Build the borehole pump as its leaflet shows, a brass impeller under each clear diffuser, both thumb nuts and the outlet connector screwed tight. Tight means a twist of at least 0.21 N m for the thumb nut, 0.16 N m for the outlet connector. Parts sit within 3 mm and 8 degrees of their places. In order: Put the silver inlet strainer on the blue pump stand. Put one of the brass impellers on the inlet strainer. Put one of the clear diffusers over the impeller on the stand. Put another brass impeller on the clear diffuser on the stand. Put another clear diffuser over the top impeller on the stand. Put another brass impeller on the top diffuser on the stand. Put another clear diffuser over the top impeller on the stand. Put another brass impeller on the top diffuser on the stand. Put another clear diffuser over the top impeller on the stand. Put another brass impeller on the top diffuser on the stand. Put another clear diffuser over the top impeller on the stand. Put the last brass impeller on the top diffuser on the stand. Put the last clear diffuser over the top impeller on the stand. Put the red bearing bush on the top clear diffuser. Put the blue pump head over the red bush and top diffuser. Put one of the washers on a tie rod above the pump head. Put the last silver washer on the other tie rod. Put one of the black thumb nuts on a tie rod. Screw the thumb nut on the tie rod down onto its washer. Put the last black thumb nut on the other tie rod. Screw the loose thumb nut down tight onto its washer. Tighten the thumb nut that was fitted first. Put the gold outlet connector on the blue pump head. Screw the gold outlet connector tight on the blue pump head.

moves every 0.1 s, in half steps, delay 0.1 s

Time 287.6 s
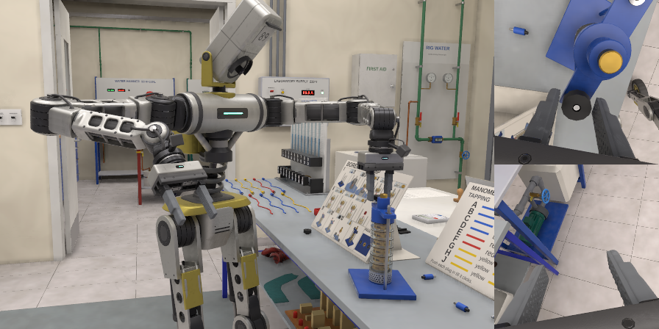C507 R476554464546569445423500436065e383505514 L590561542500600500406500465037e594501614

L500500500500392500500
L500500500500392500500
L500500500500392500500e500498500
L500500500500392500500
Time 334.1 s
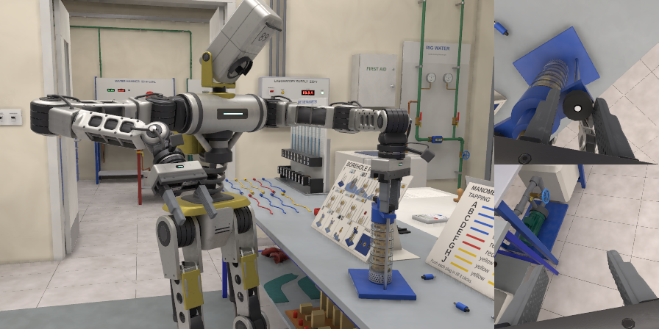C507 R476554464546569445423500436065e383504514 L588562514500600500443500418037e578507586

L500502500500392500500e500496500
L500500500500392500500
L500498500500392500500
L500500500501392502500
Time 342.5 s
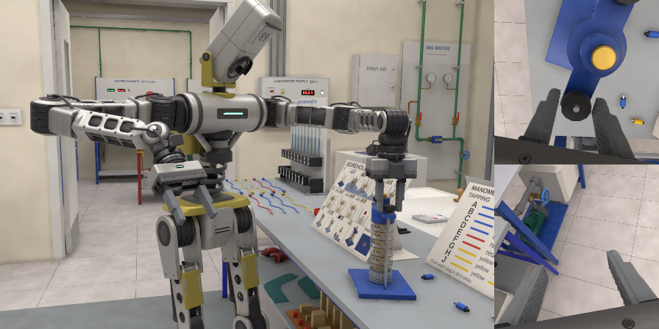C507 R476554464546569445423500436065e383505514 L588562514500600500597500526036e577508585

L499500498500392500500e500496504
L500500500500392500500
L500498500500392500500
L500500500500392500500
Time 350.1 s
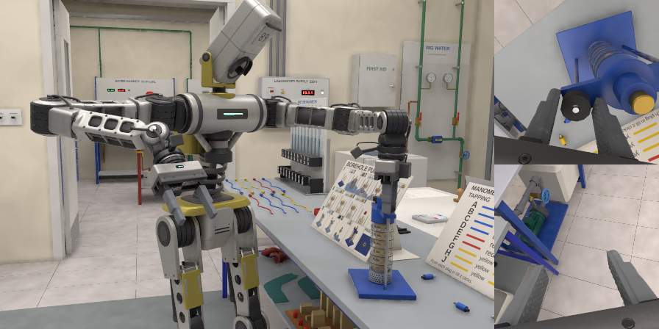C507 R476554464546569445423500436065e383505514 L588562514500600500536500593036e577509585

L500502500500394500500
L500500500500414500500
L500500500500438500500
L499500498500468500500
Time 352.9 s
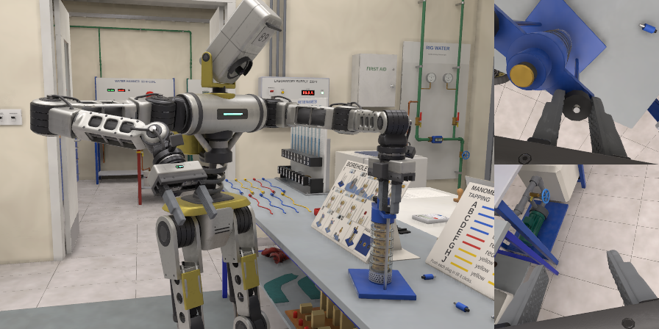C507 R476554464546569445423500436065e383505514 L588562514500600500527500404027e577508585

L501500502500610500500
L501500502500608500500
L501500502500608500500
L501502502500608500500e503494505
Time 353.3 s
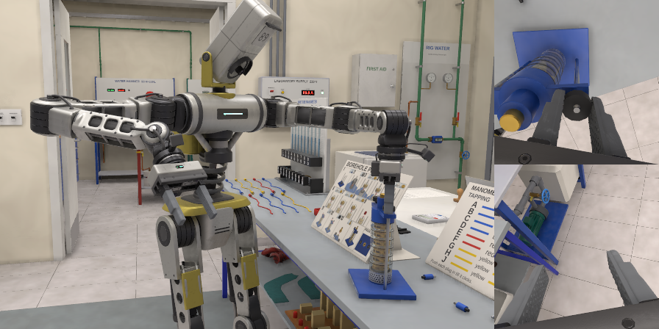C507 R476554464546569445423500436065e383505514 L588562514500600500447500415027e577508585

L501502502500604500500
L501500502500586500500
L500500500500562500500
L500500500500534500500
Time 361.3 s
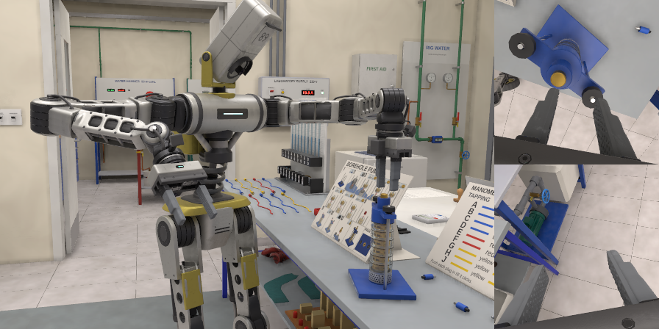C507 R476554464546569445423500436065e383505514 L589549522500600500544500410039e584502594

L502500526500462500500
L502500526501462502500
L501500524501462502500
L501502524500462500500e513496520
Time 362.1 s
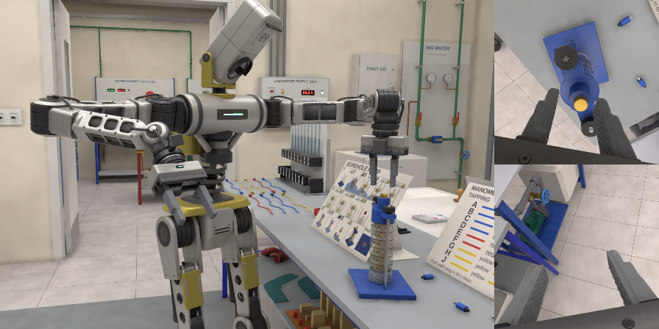C507 R476554464546569445423500436065e383505514 L590549533501600500586499449039e591502605

L501504524501462502500
L503510523500462500500
L503516523500462500500
L501520524500466500500
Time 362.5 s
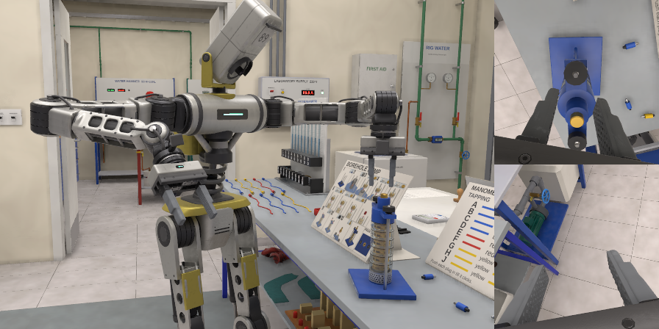C507 R476554464546569445423500436065e383505514 L590552538500600500597500476039e593504610

L502522521500468500500
L501518515500476500500
L500514509501486502500
hold
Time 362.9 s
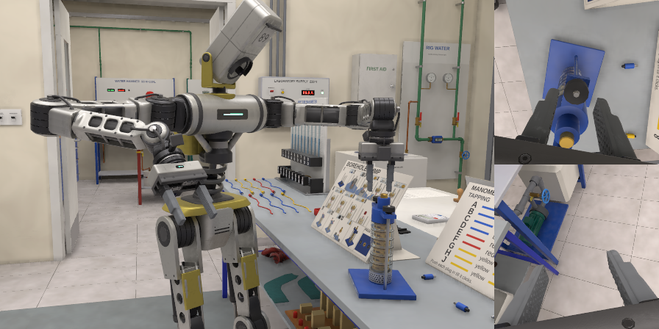C507 R476554464546569445423500436065e383505514 L590555542500600500600500494039e594506614

L501502502500498500500
hold
hold
L500502500500504500500
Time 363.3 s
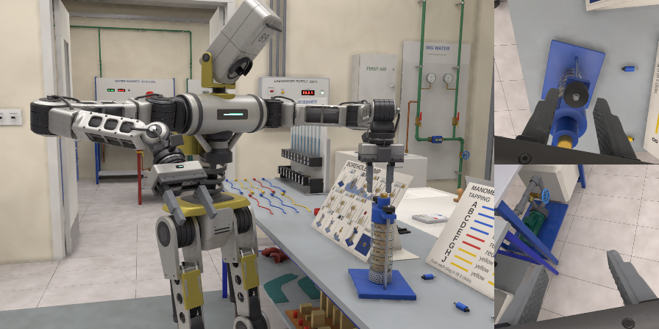C507 R476554464546569445423500436065e383505514 L590556542500600500600500495039e594507614

L500506500500508500500
L500516500500508500500e500500500
L500524500
L500528500500502500500
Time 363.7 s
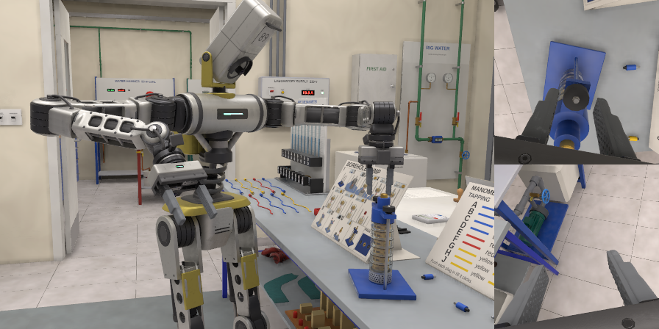C507 R476554464546569445423500436065e383504514 L590559542500600500599500490039e594507614

L500526500
L502514499
hold
hold
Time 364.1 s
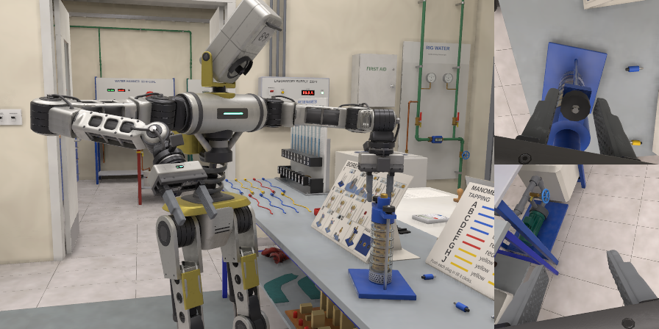C507 R476554464546569445423500436065e383505514 L591562542500600500599500489039e594509614

L498500501500500500474
hold
L500500500
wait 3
L502500499500542500500
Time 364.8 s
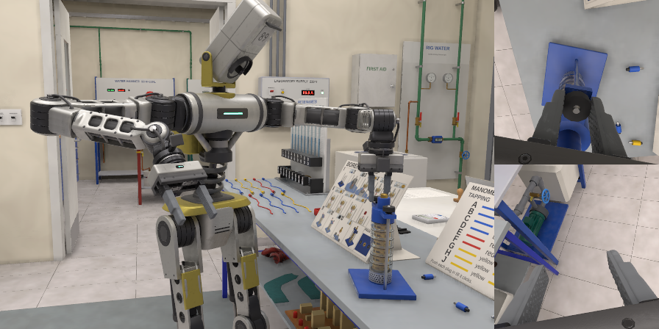C507 R476554464546569445423500436065e383505514 L590562542500600500599500489027e594509614

L502500499500586500500
L502500499500602500500
L500500500500604500500e501492502
L500500500500604500500
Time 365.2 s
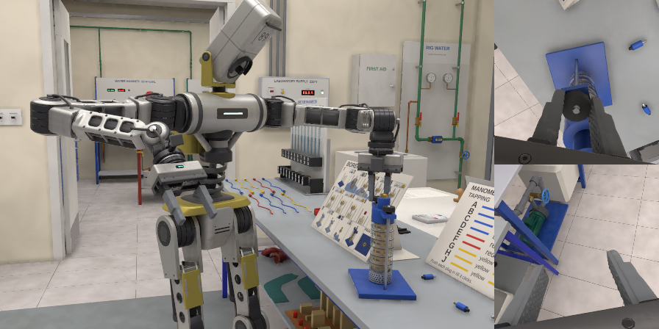C507 R476554464546569445423500436065e383505514 L590562542500600500577500436027e594508614

L500500500500604500500
L500500500500604500500
L500500500500606500500
L498500501500606500500e500496500
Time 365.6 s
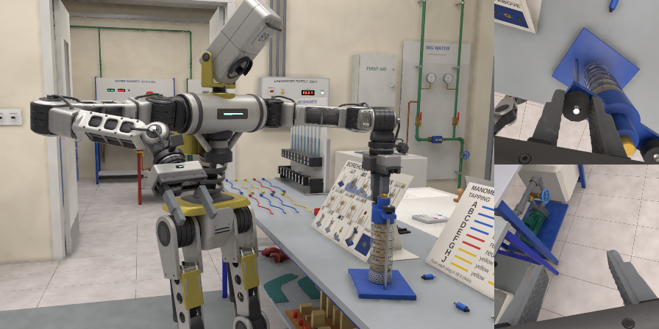C507 R476554464546569445423500436065e383505514 L591562542500600500511500401027e594508614

L498500501499606498500
L498500501500608500500
L499500503500604500500e501498502
L499500503500586500500
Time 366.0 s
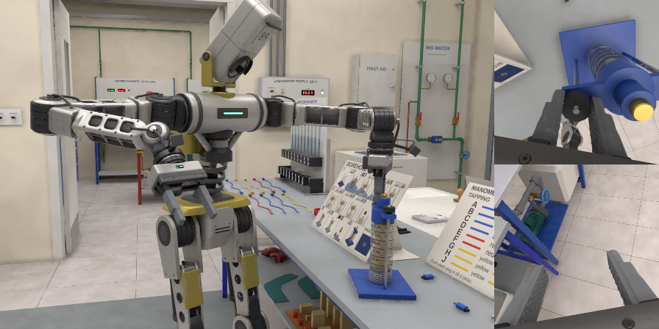C507 R476555464546569445423500436065e383504514 L590562542500600500440500420028e594508614

L499500503500564500500
L501500502500536500500
L501500502500514500500
hold
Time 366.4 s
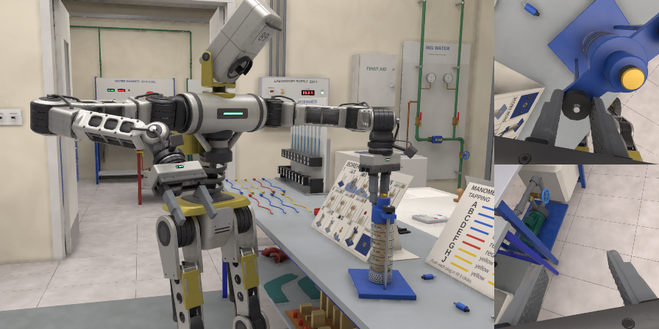C507 R476554464546569445423500436065e383505514 L590562542500600500414500448029e594508614

hold
L501500502500502500515
L501500502500502500508
hold
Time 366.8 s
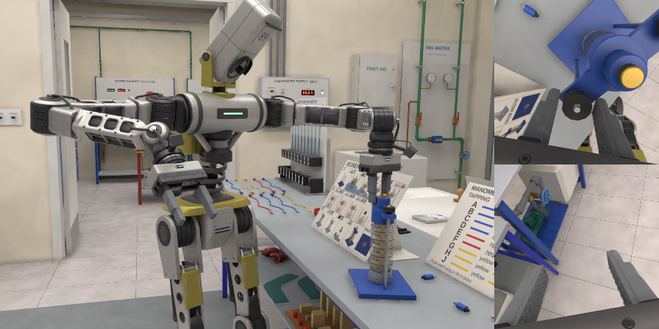C507 R476554464546569445423500436065e383505514 L590562542500600500414500449037e594508614

hold
L499492498
L500480500
L500456500
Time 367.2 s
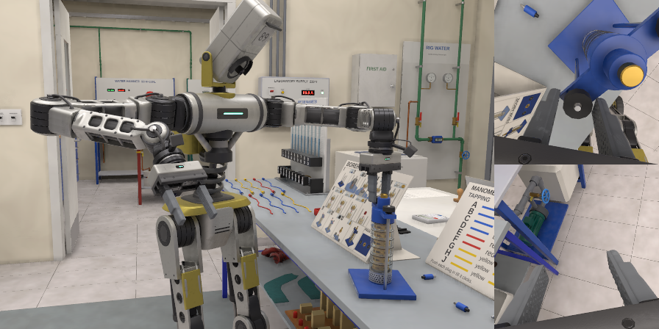C507 R476554464546569445423500436065e383505514 L590560542500600500414500449037e594507614

Re498500501 L500428500e500462496
L499410498
L500404500
L500418500
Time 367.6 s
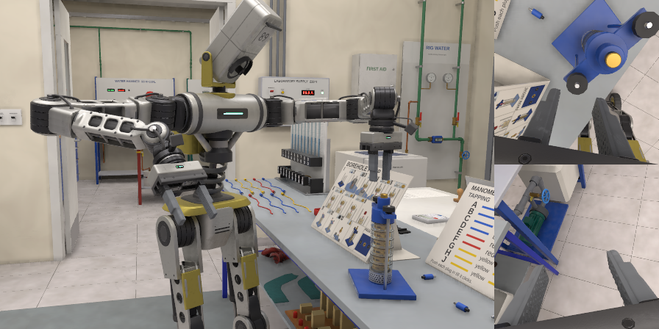C507 R476554464546569445423500436065e383505514 L590542542500600499414500449037e594499614

L500444500
L500470500
hold
hold
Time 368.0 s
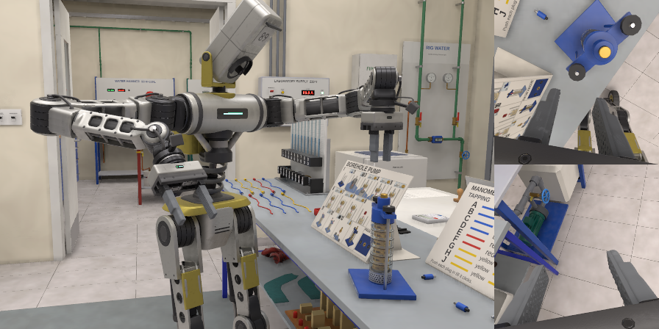C507 R476554464546569445423500436065e383505514 L590534542500600500414500449037e593495613

hold
B500500496
B500500486
B500500471
R497500499 L499500498 B500500457
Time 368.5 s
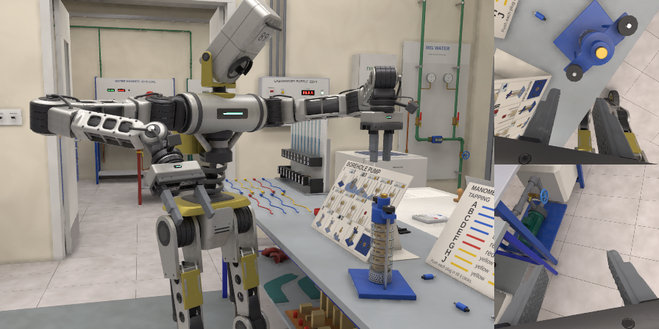C507 R472554464545569444422500438065e379505518 L588534539500600500412500452037e593495607

L498500497 B500500445
R497500499 B500500437
B500500431
R498500501 B500500429
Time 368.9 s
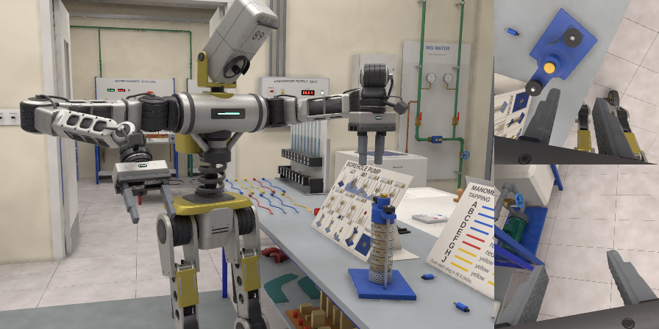C507 R447554466534569437412500452065e363504537 L574534519500600500405500468037e590495585

B500500430
B500500436
B500500444
B500500455
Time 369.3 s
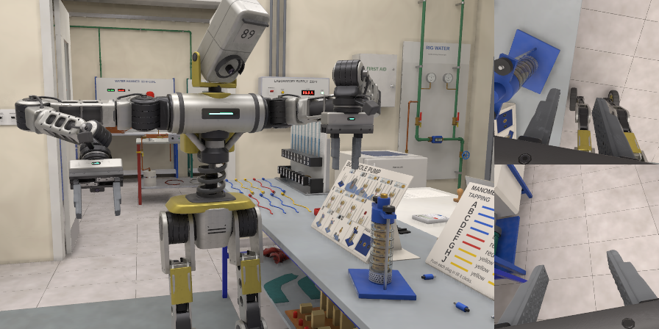C507 R418554474521569431404500471065e351504560 L553534500500600500401500488037e583495562

B500500468
R503500500 B500500483
R504500498 L503500502 B504500500
B514500519
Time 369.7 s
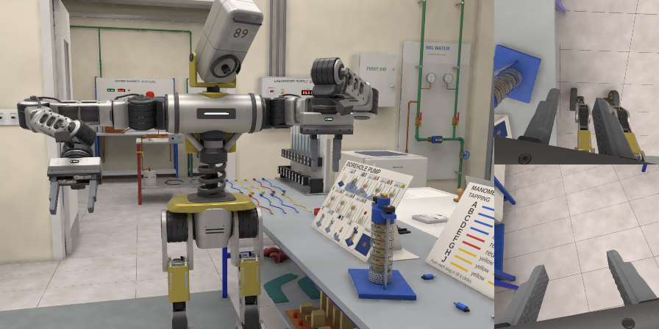C507 R407554479515569430402501479065e348505567 L544534494500600500400500496037e580495555

B527501538
R505504494 L504504495 B537502551
B540502555
R503500500 B536501549
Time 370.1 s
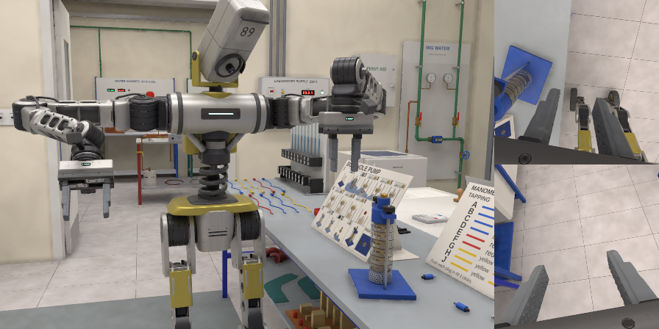C507 R427555459524569432405500468065e359505536 L561534492500600500401500484037e591495557

B525501535
R497498503 B511501516
R494498506 L496496501
hold
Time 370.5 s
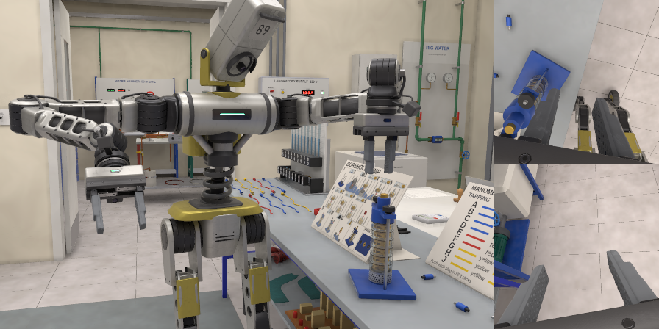C507 R443555447529570435409500460065e366505522 L574535491500600500403500475037e596495558

hold
hold
R501500499
hold
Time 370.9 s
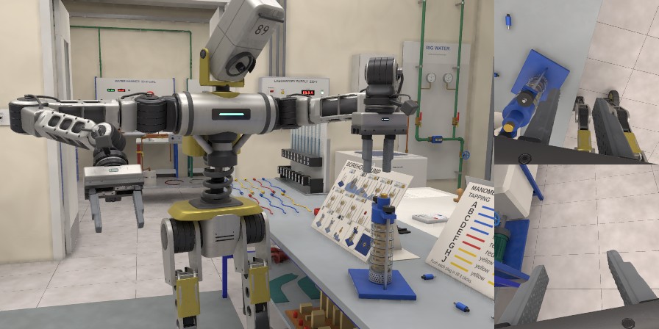C507 R442555448529570434408500460065e366505523 L573534491500600500403500475037e595495558

hold
hold
L507500507500496500518
L514498517500490500500
L524496535499480499500
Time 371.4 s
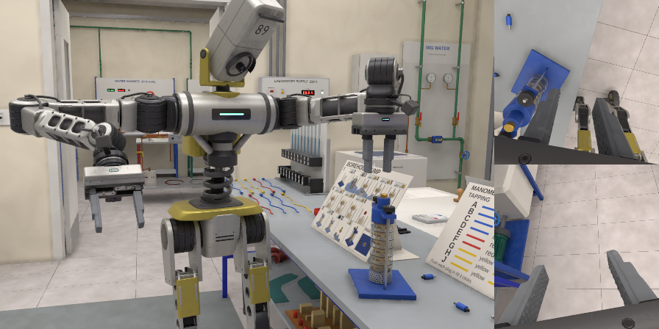C507 R442555448529569434408500460065e366505523 L574534492500600500404500473053e597496560

L535494549497472500500
L544494558497466500500
L546494561500464500500
L548496559500462500500
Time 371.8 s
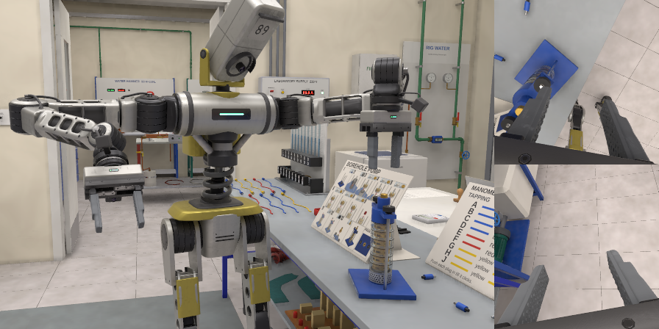C507 R442554448529569434408500460065e366505523 L582533503501600498412500453055e603497573

L551498559499462499500
L551502559499462499500
L551506557500464500500e514500561
L552508555501464499500
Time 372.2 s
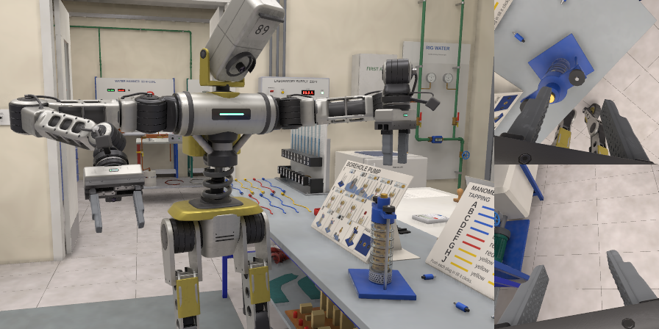C507 R442554448529569434408500460065e366505523 L593533516502600497429499430055e608498587

L554510554500462497500
L554514554499462499500
L554516554500464500500
L555516553501464499500
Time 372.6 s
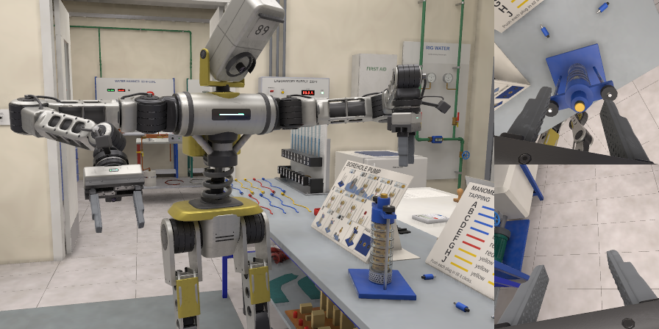C507 R442554448529569434408500460065e366505523 L605535528504600497452499412055e609500601

L555516550501462499500
L554518551500462500500
L554520551499462499500
L555522550500464497500
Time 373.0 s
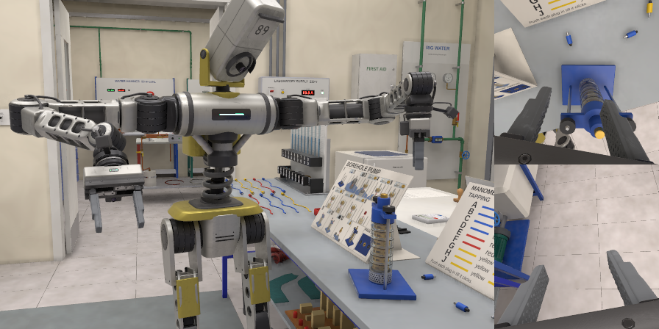C507 R442554448529569434408500460065e366505523 L617539539504600499478500402055e608502611

L554522551501464499500
L551526554500462500500
L551528557500462500500
L548530559501464499500
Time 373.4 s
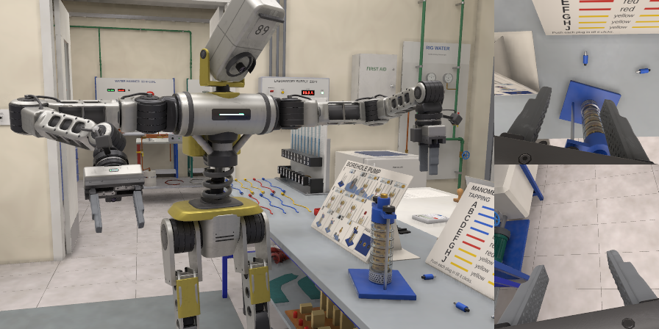C507 R442554448529569434408500460065e366505523 L628545551505600500507500400055e606503620

L545532559501464499500
L541536561500462500500
L541540563499462499500
L536544568499464499500
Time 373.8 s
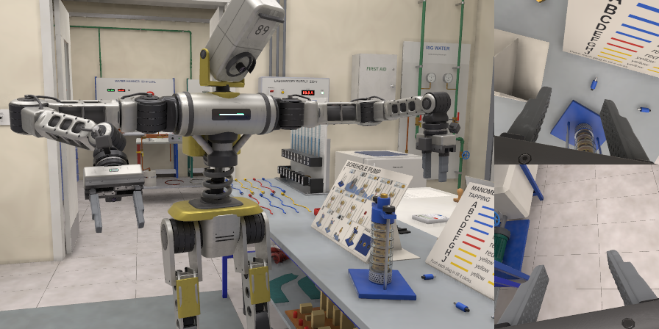C507 R442554448529569434408500460065e366505523 L638552564505600502535500406055e603503629

L531548570500464500500
L526552574500462500500
Re500498500 L523558577500462500500e481504538
L522560576500464500500
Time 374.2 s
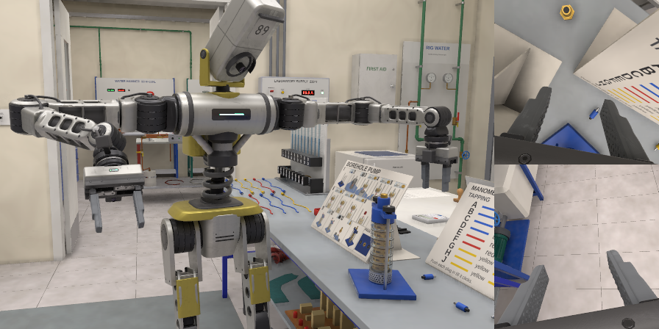C507 R442555448529569434408500460065e366505523 L645563580505600503560500420055e599503638

L519562570500464500500
L519564564499462501500
L521562554499462501500
L524562543499464501500
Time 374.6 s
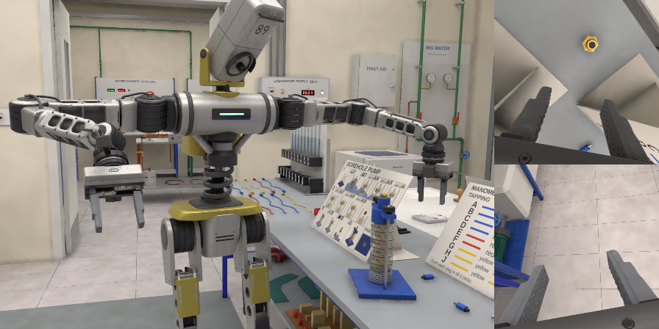C507 R442555448529569434408500460065e366504523 L649577595503600503580500440055e597503641

L527562529499464501500
L528560515497464500500
L530560502496464501500
L528556495496464501500
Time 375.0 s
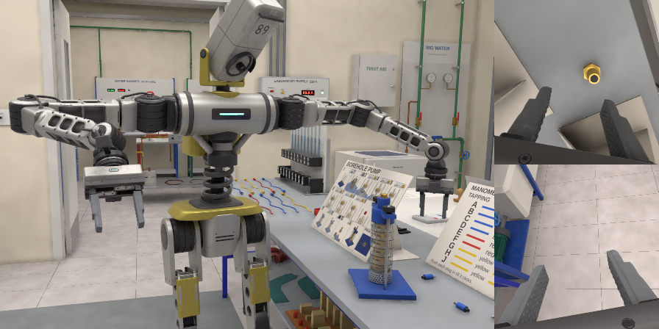C507 R442554448529569434408500460065e366504523 L655591601501600502593500464055e601505634

L529550492497468500500
L520536495499478499500
L511522497499486499500
L504510499
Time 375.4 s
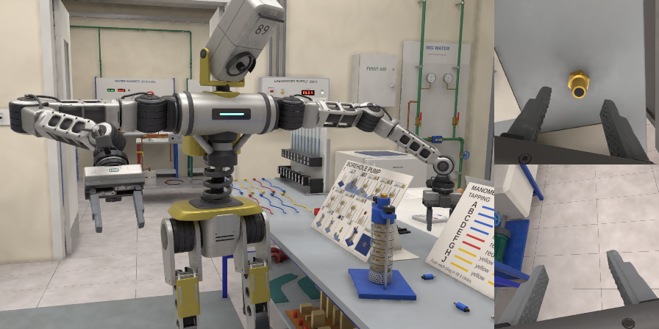C507 R442554448529569434408500460065e366504523 L660600599500600500599500484055e605507625

L503502500
hold
hold
L499512499500498500500
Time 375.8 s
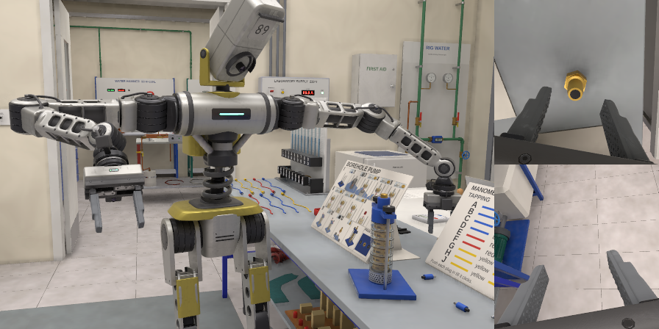C507 R442554448529569434408500460065e366504523 L661601599500600500599500486055e605507625

L499528499
L499540501
L500548503
L501548501500498500500
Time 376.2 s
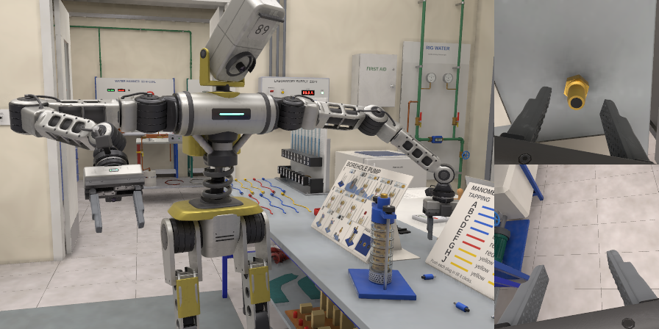C507 R442554448529569434408500460065e366504523 L660609599500600500599500487055e606511619

L500542500
L500528500500500500500
L500516500
hold
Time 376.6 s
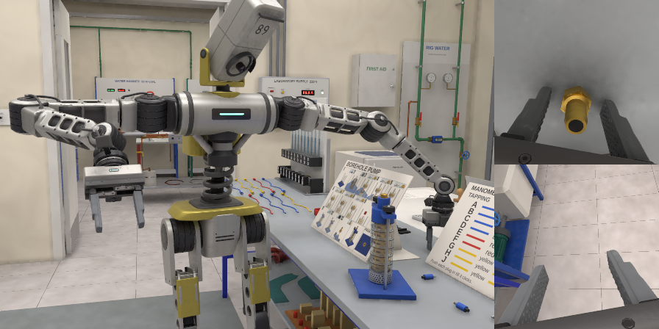C507 R442554448529569434408500460065e366504523 L660616599500600500599500487055e607515615

L500502500
hold
L500500500500500500462
hold
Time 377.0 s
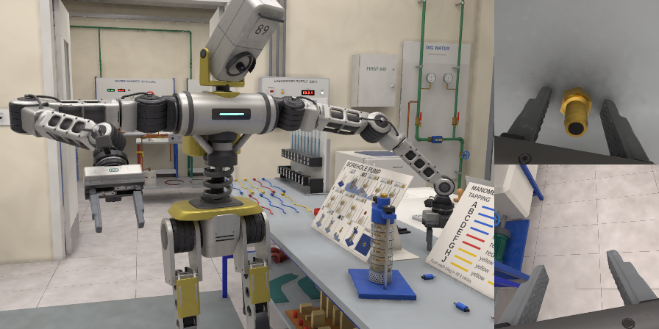C507 R442554448529569434408500460065e366504523 L660616599500600500599500487037e607515614

hold
hold
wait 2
L500486500
L500470500
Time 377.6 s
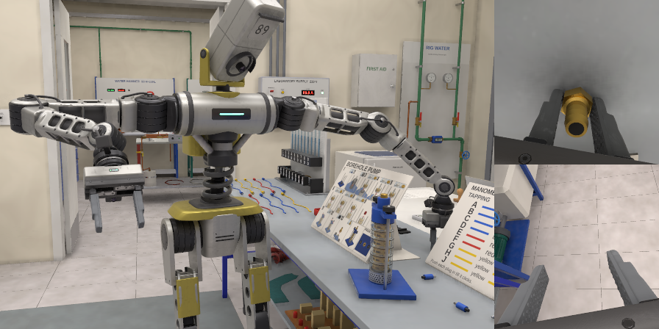C507 R442554448529569434408500460065e366504523 L660615599500600500599500487031e607514615

L500450503500498500500
L500432503500494500500
L498412507501486501500
L497402508501480501500
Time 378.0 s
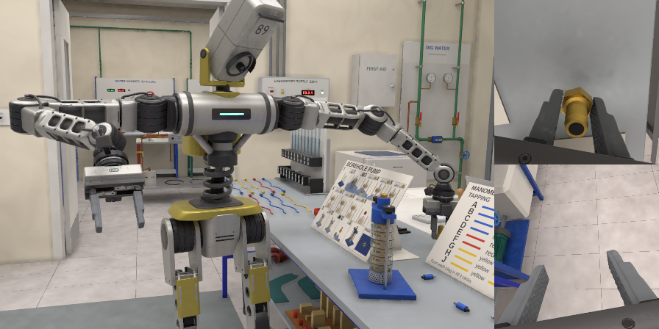C507 R442554448529569434408500460065e366504523 L660601600500600500600500492031e605507625

L492398497499474501500
L484402477499470501500
L474410455499468501500
L468420437497466500500
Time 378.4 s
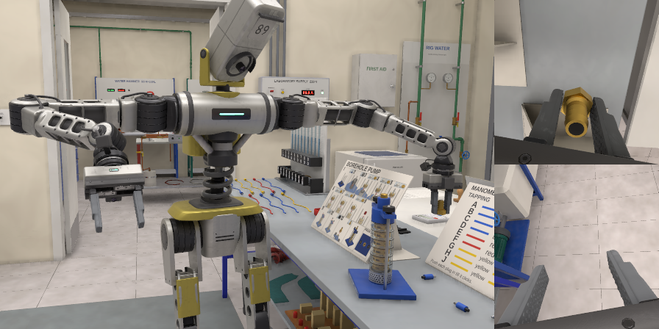C507 R442554448529569434408500460065e366504523 L657579596500600500599500514031e600504635

L465430425496466501500
L463438420496466501500
L461444415496466498500
L459448415496466498500
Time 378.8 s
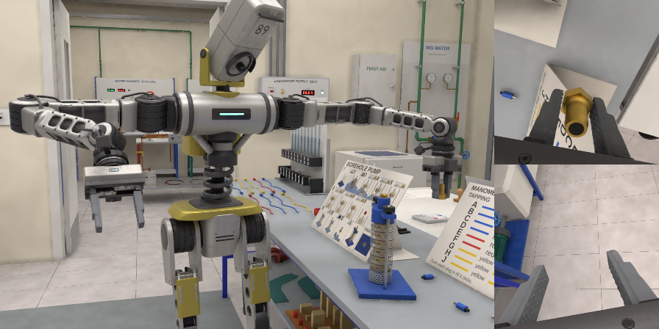C507 R442554448529569434408500460065e366504523 L649565579502600497592500539031e601503634

L453452415497466500500
L450460415499468501500
L444476421501470501500
L440490428503472503500
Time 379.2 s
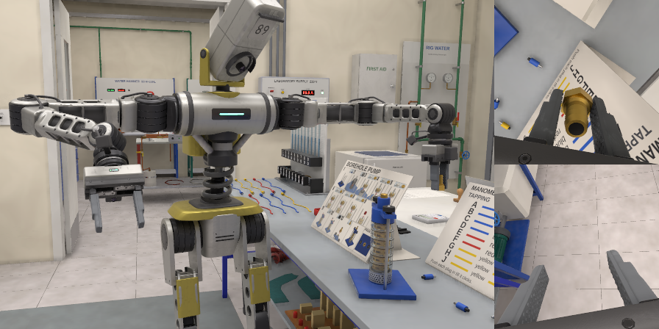C507 R442554448529569434408500460065e366504523 L638557561503600497580500560031e604503627

L430494432503472503500
L421494431501470504500
L418490431501470504500
Re499500501 L418486431501470501500e511494445
